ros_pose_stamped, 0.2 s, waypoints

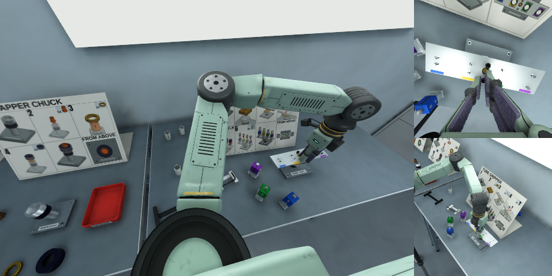R 451 -454 93, 0 0 -100, 26 -96 0, 7. Base. Head -12 48. Camera 233 -16 544, 65 -14 -74, -21 -98 0
pose: {position: {x: 0.4509, y: -0.4544, z: 0.0931}, orientation: {x: 0.991, y: 0.133, z: 0.001, w: 0.001}}
gripper: {position: 0.0072}
base: {forward: 0.0000, left: 0.0000, turn_left: 0.000}
head: {pan: -0.211, tilt: 0.837}

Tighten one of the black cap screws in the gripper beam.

pose: {position: {x: 0.4509, y: -0.4543, z: 0.0921}, orientation: {x: 0.991, y: 0.132, z: 0.001, w: 0.000}}
gripper: {position: 0.0046}
base: {forward: 0.0000, left: -0.0001, turn_left: 0.000}
head: {pan: -0.212, tilt: 0.836}
